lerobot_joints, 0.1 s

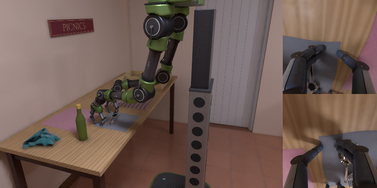R joints -15 10 74 -14 -45 -158, 574 -104 18, 0 0 -100, -100 0 0, 33, tips 0 -26 145, 12 24 147, -12 24 147. L joints -16 10 73 -15 -45 -157, 578 102 18, 0 0 -100, 100 1 0, 33, tips 0 26 145, 12 -25 147, -12 -25 147. Torso joints 760. Base. Camera -222 1261 726, 35 -87 -34, -93 -36 -3
{"right_j1.pos": -15.4, "right_j2.pos": 9.6, "right_j3.pos": 73.9, "right_j4.pos": -13.9, "right_j5.pos": -45.1, "right_j6.pos": -158.0, "right_grip.pos": 26, "right_thumb_x.pos": 0.0, "right_thumb_y.pos": -25.7, "right_thumb_z.pos": 145.4, "right_index_x.pos": 11.5, "right_index_y.pos": 24.5, "right_index_z.pos": 147.1, "right_middle_x.pos": -11.5, "right_middle_y.pos": 24.4, "right_middle_z.pos": 146.7, "left_j1.pos": -15.7, "left_j2.pos": 10.4, "left_j3.pos": 72.9, "left_j4.pos": -14.7, "left_j5.pos": -45.0, "left_j6.pos": -157.1, "left_grip.pos": 26, "left_thumb_x.pos": 0.0, "left_thumb_y.pos": 25.7, "left_thumb_z.pos": 145.4, "left_index_x.pos": 11.5, "left_index_y.pos": -24.7, "left_index_z.pos": 146.8, "left_middle_x.pos": -11.5, "left_middle_y.pos": -24.9, "left_middle_z.pos": 146.9, "t1.pos": 759.7, "forward.pos": 0.0, "left.pos": 0.0, "turn_left.pos": 0.0}

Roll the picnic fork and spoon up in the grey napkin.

{"right_j1.pos": -15.4, "right_j2.pos": 9.7, "right_j3.pos": 73.4, "right_j4.pos": -14.0, "right_j5.pos": -44.6, "right_j6.pos": -158.0, "right_grip.pos": 26, "right_thumb_x.pos": 0.0, "right_thumb_y.pos": -25.7, "right_thumb_z.pos": 145.3, "right_index_x.pos": 11.5, "right_index_y.pos": 24.6, "right_index_z.pos": 147.0, "right_middle_x.pos": -11.5, "right_middle_y.pos": 24.6, "right_middle_z.pos": 146.6, "left_j1.pos": -15.8, "left_j2.pos": 10.6, "left_j3.pos": 72.2, "left_j4.pos": -14.8, "left_j5.pos": -44.5, "left_j6.pos": -156.9, "left_grip.pos": 26, "left_thumb_x.pos": 0.0, "left_thumb_y.pos": 26.2, "left_thumb_z.pos": 145.4, "left_index_x.pos": 11.5, "left_index_y.pos": -24.8, "left_index_z.pos": 147.2, "left_middle_x.pos": -11.5, "left_middle_y.pos": -25.1, "left_middle_z.pos": 147.0, "t1.pos": 759.6, "forward.pos": -0.1, "left.pos": 0.0, "turn_left.pos": 0.0}
